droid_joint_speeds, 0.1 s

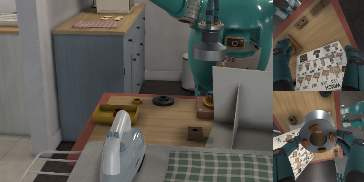R joints 127 75 -69 104 119 -108 -96, 422 -208 355, 0 0 -100, -93 36 0, 83, tips 0 -52 145, 12 49 147, -12 49 147. L joints 117 62 -65 95 -71 106 106, 480 151 303, 0 0 -100, 75 67 0, 126, tips 0 75 145, 12 -74 147, -12 -74 147. Torso joints 434. Camera 1777 -532 610, -93 4 -35, 4 100 0

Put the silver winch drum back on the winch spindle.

[0.05, -0.26, 0.06, 0.05, 0.06, 0.06, 0.34, 0.45, 0.000, 0.000, 0.000, 0.000, 0.000, 0.000, 0.000, 0.000, 0.000, 0.01, 0.00, 0.00, 0.00, 0.00, 0.00, 0.01, 0.00, 0.000, 0.000, 0.000, 0.000, 0.000, 0.000, 0.000, 0.000, 0.000, 0.000]
